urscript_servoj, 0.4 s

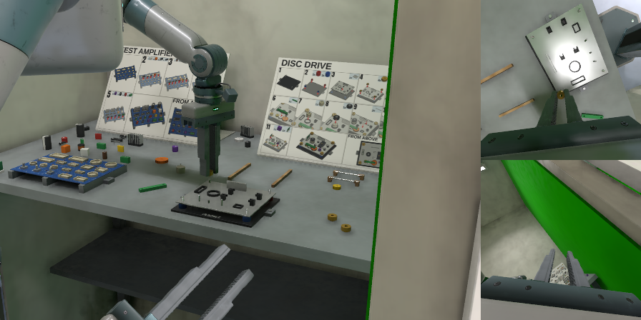R joints -39 37 -36 99 23 74 -148, 221 -215 169, 81 36 46, 59 -43 -69, 30. L joints 43 74 -84 116 60 -62 166, 388 448 57, 0 0 -100, -89 -46 0, 18. Torso joints 929. Base. Camera 23 -802 512, 32 89 -31, 94 -33 1
servoj([-0.6860, 0.6418, -0.6312, 1.7261, 0.4084, 1.2945, -2.5887]) # right
rq_move(195) # right
servoj([0.7590, 1.2982, -1.4612, 2.0167, 1.0395, -1.0748, 2.8900]) # left
rq_move(219) # left
set_torso([0.929])
set_base([0.000, 0.000, 0.0000])

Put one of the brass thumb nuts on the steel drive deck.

servoj([0.7438, 1.2815, -1.4657, 1.9935, 1.0255, -1.0583, 2.8917]) # left
rq_move(255) # left
